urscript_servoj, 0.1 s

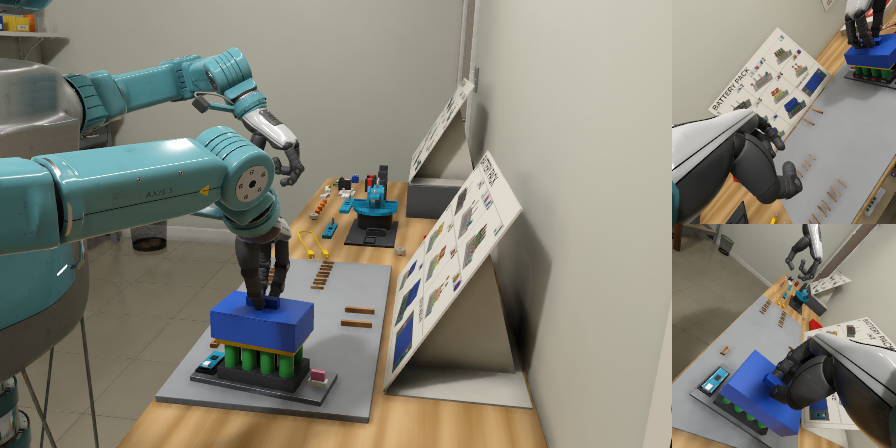R joints 96 37 -88 94 107 -55 -28, 505 -66 132, -2 6 -100, 18 98 5, 7, tips 15 35 124, 24 57 126, 6 58 125. L joints 124 75 -103 133 76 -68 48, 437 266 198, -1 0 -100, -97 25 1, 12, tips 18 -28 107, 18 -66 108, 6 -44 74. Torso joints 281. Camera 700 -760 442, -14 95 -28, 99 15 2
servoj([1.6773, 0.6496, -1.5382, 1.6480, 1.8734, -0.9584, -0.4840]) # right
rq_move(237) # right
set_thumb([0.015, 0.035, 0.124]) # right
set_index([0.024, 0.057, 0.126]) # right
set_middle([0.006, 0.058, 0.125]) # right
servoj([2.1602, 1.3160, -1.7950, 2.3282, 1.3320, -1.1896, 0.8299]) # left
rq_move(224) # left
set_thumb([0.018, -0.028, 0.107]) # left
set_index([0.018, -0.066, 0.108]) # left
set_middle([0.006, -0.044, 0.074]) # left
set_torso([0.281])

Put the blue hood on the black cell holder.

servoj([1.6619, 0.6488, -1.5423, 1.6470, 1.8620, -0.9474, -0.4894]) # right
rq_move(255) # right
set_thumb([0.017, 0.050, 0.118]) # right
set_index([0.022, 0.048, 0.122]) # right
set_middle([0.006, 0.051, 0.122]) # right
set_index([0.018, -0.065, 0.108]) # left
